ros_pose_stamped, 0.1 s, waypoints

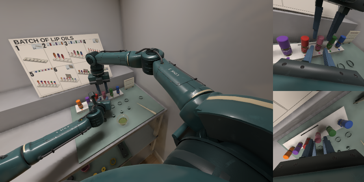R 601 -165 94, 0 0 -100, -35 -94 0, 34. L 573 -149 55, 84 -44 -31, -46 -89 0, 32. Base. Head -37 38. Camera 98 -52 456, 63 -48 -61, -61 -79 0
right_pose: {position: {x: 0.6005, y: -0.1651, z: 0.0941}, orientation: {x: -0.984, y: 0.179, z: 0.000, w: 0.001}}
right_gripper: {position: 0.0344}
left_pose: {position: {x: 0.5734, y: -0.1492, z: 0.0547}, orientation: {x: 0.786, y: -0.193, z: 0.569, w: 0.141}}
left_gripper: {position: 0.0320}
base: {forward: 0.0000, left: 0.0000, turn_left: 0.000}
head: {pan: -0.654, tilt: 0.659}

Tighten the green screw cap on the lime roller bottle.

right_pose: {position: {x: 0.6014, y: -0.1696, z: 0.1040}, orientation: {x: -0.999, y: -0.052, z: 0.001, w: 0.001}}
right_gripper: {position: 0.0354}
left_pose: {position: {x: 0.5528, y: -0.1652, z: 0.0589}, orientation: {x: 0.785, y: -0.192, z: 0.571, w: 0.145}}
base: {forward: 0.0002, left: 0.0005, turn_left: 0.000}
head: {pan: -0.652, tilt: 0.659}
